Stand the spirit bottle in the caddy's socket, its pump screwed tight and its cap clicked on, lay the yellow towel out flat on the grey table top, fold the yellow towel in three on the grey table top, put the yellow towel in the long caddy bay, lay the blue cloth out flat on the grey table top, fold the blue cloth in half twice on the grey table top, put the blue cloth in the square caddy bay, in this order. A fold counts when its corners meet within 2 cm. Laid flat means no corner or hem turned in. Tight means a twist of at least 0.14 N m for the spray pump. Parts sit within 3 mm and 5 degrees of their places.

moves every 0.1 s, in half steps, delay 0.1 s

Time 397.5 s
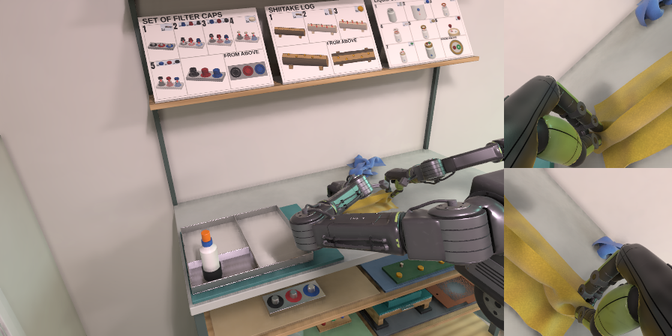C524 R622660527493595530455470584000t513532623i523545624m506545625r490543556l478542551e711600482 L571660514492595530517531407000t516463624i524452625m506458622r490457556l478458551e527617418

R506514486 L504514485
R503508492 L502506490
hold
hold
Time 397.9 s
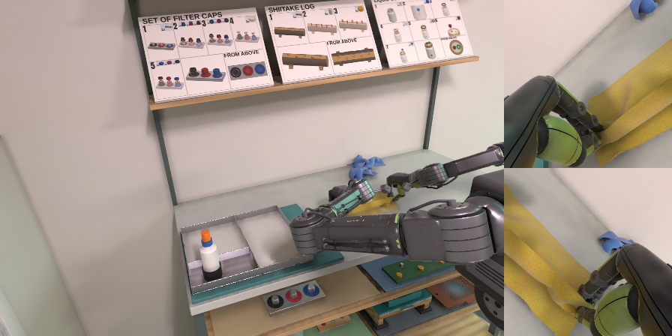C524 R623663524493595529455471584000t513532623i523545624m506545625r490543556l478542551e712602481 L571663511492595529517530406000t516463624i524452625m506458622r490457556l478458551e527619417

L501498499
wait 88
R499490504 L500488506e500490508
R497480511 L498480513
R497470520 L495470521
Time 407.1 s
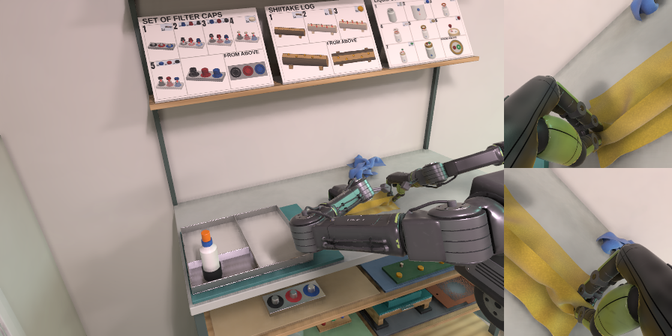C524 R623662525493595529455471585000t513532623i523545624m506545625r490543556l478542551e711601481 L571661512492595529517530406000t516463624i524452625m506458622r490457556l478458551e527618417

R492464527500498500500 L492462527
R491458534 L492458530500498500500
R492456538 L494458531
R492454538 L494456534
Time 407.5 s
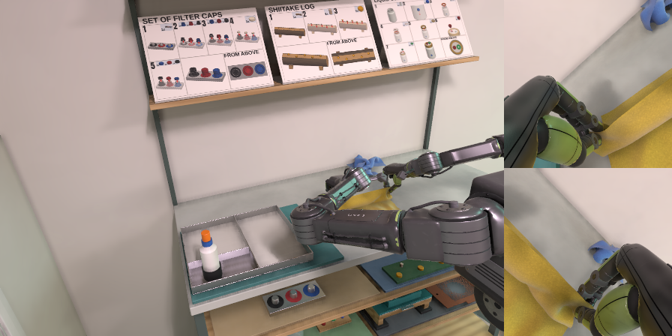C524 R621654532493595529455471584000t513532623i523545624m506545625r490543556l478542551e710597482 L570654518492595529518530406000t516463624i524452625m506458622r490457556l478458551e528615421

R491456537500498500500 L494454537501498501500
R489456538 L494456537e517472526
R491458539 L491460537
R491466542501498501500 L491464539500498500500
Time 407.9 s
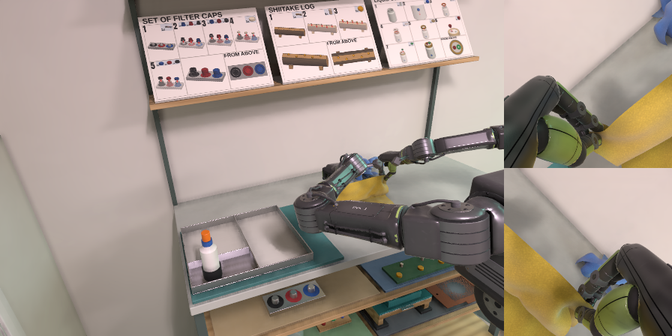C524 R619645541492596528453471584000t513532623i523545624m506545624r490543556l478542551e707592483 L568645527491595529518530406000t516463624i524452625m506458622r490457556l478458551e531610426

R491476545 L489472541
R491480551500496500500 L491476545503498500500
R489484552 L489484547503496500500
R489490549 L491490545
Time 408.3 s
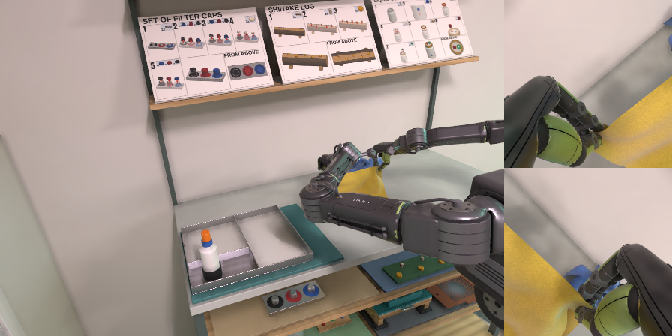C524 R616640551492596528452472583000t513532623i523545624m506545624r490543556l478542551e702589483 L566640536491595529520530407000t516463624i524452625m506458622r490457556l478458551e536606431

R489494544503498500500 L491494542500498500500
R491498534 L492498532
R493498524 L493500521
R496496513 L497498508
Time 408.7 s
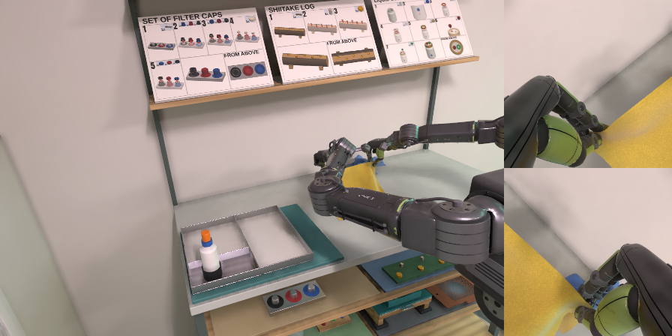C524 R614640561492596528451471582000t513532623i523545624m506545624r490543556l478542551e694590484 L563640545491595528521530407000t516463624i524452625m506458622r490457556l478458551e542605437

hold
hold
L500498497
R503498497
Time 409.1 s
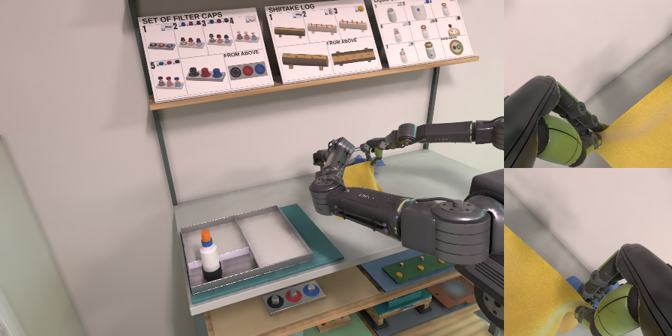C524 R613640562491595529451471582000t513532623i523545624m506545624r490543556l478542551e692590484 L563640546491595529521530407000t516463624i524452625m506458622r490457556l478458551e543605438

hold
R503500497
hold
hold
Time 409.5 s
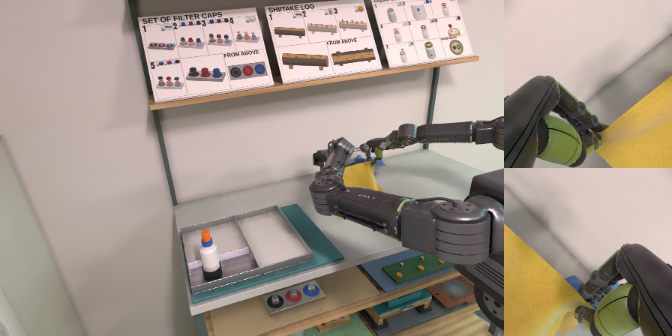C524 R614640562491595529451471582000t513532623i523545624m506545624r490543556l478542551e693591484 L563640546491595529521530407000t516463624i524452625m506458622r490457556l478458551e543605438

hold
hold
hold
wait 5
R503502492 L503500494
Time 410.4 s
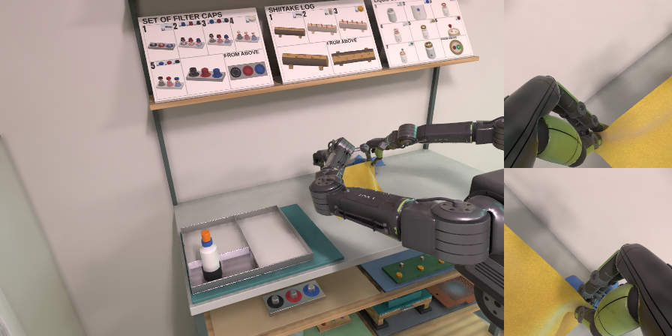C524 R614640562491595529451471582000t513532623i523545624m506545625r490543556l478542551e693591484 L563640546491595529521530407000t516463624i524452625m506458622r490457556l478458551e543605438

R507506487 L504506490
R510512482500502500500 L506512486500502500500
R510514476499504501500 L507514482
R510516470499504501500 L507516479500504500500
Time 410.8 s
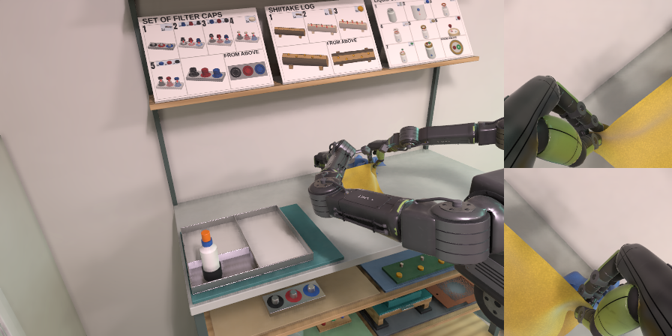C524 R615642559492595529452471583000t513532623i523545624m506545625r490543556l478542551e695591484 L564642544491595529521530407000t516463624i524452625m506458622r490457556l478458551e543606437

R509516469500504500500 L506516477500504500500e487506490
R510516468 L507516476500504500500
R509516466499502499500 L508514473
R509516466500504500500 L506514472500504500500
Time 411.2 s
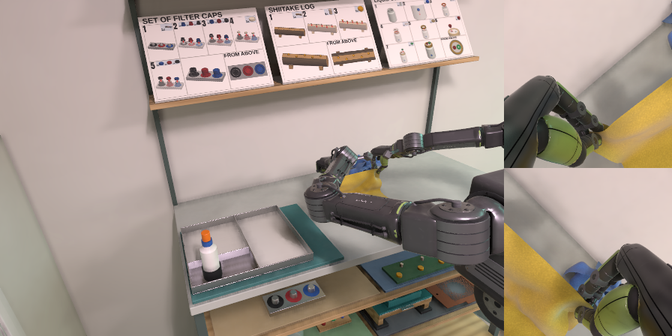C524 R617646553492595529454471584000t513532623i523545624m506545625r490543556l478542551e699593484 L565646540492595529518530406000t516463624i524452625m506458622r490457556l478458551e539608434

R506516466 L505514470
R506516469 L505516470
R508518470 L503518472
R506520469 L505520473
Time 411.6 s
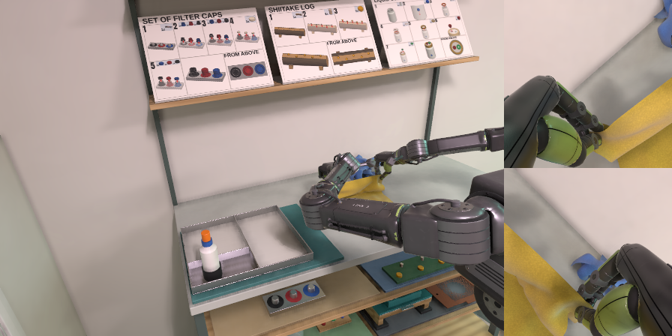C524 R618650547492595529455471584000t513532623i523545624m506545625r490543556l478542551e703594483 L566650534492595529517530406000t516463624i524452625m506458622r490457556l478458551e536611430

R505518470499502499500 L505518473500502500500
R505516473 L505518473
R503518475 L502516476
R502514479 L500514480
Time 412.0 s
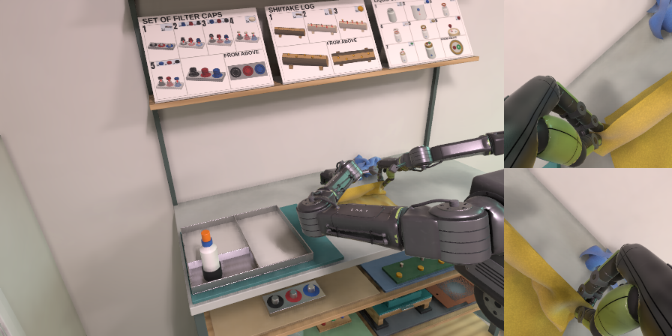C524 R619654541493595529456471585000t513532623i523545624m506545625r490543556l478542551e705597483 L567654529492595530516530406000t516463624i524452625m506458622r490457556l478458551e533614426

R502510484 L502510484
hold
L501500496
hold
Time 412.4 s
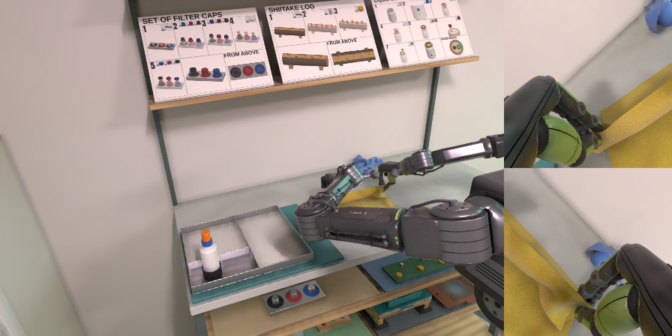C524 R619656538493596529456471585000t513532623i523545624m506545625r490543556l478542551e706598483 L567656526492595529516530406000t516463624i524452625m506458622r490457556l478458551e532615424

hold
hold
hold
R500496497
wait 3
R502500493 L502500493e499494501
R503504489 L502504487
R503510483 L502508482
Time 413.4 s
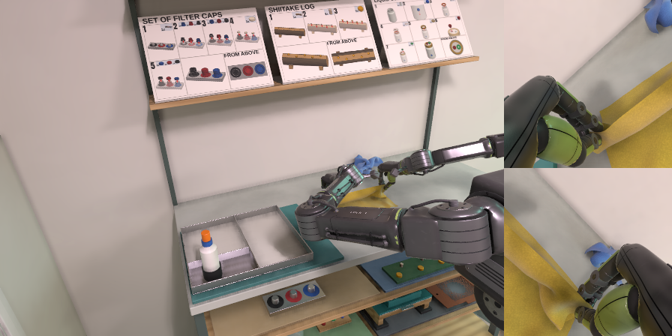C524 R619656538493596529456471585000t513532623i523545624m506545625r490543556l478542551e706598483 L568656526492595529516530406000t516463624i524452625m506458622r490457556l478458551e532615424

R502512479 L502512479
R503512475 L502514476
R503512475 L502514473
R505514476 L503514472
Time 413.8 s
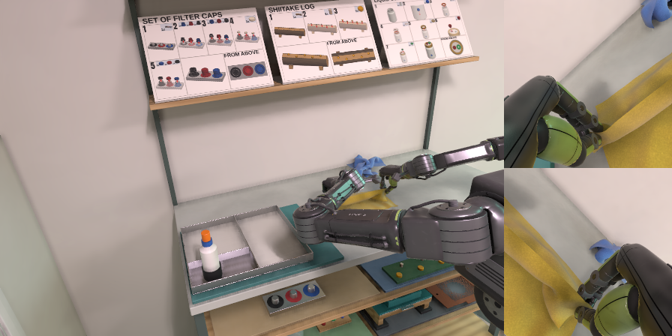C524 R619659534493596529456471585000t513532623i523545624m506545625r490543556l478542551e707600482 L568659522492595529516530406000t516463624i524452625m506458622r490457556l478458551e530616422

R506514475 L503512472
R505512473 L502512473
R503512475 L502510476
R503510480 L503510480
